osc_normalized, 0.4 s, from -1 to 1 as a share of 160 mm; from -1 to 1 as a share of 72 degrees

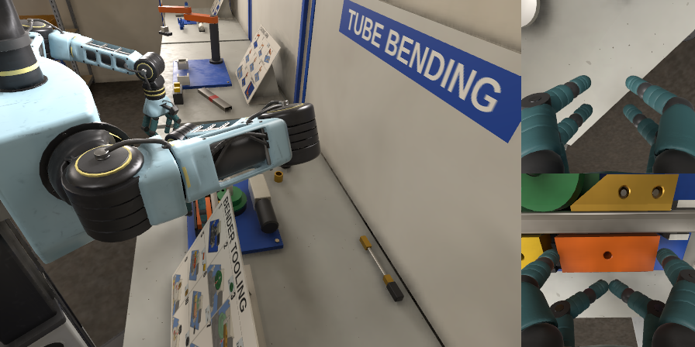R 303 -1 71, 1 -1 -100, -52 -85 1, 102, tips 19 -58 131, 19 59 132, -19 8 126, -19 -7 126. L 382 285 148, 0 0 -100, -99 -14 0, 36, tips 19 26 131, 19 -26 131, -19 -26 131, -19 26 131. Base. Camera 0 -564 685, 55 57 -62, 73 -69 2

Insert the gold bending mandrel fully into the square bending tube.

[0.156, -0.375, 0.181, 0.000, 0.000, -0.165, -1.00, 0.000, -0.044, 0.004, 0.000, 0.025, 0.000, 0.000, 0.296, 0.035, 0.000, -0.303, 0.035, 0.000, 0.000, 0.000, 0.000, 0.000, 0.000, 0.36, 0.000, 0.000, 0.000, 0.000, 0.000, 0.000, 0.000, 0.000, 0.000, 0.000, 0.000, 0.000, 0.000, 0.000, 0.000]
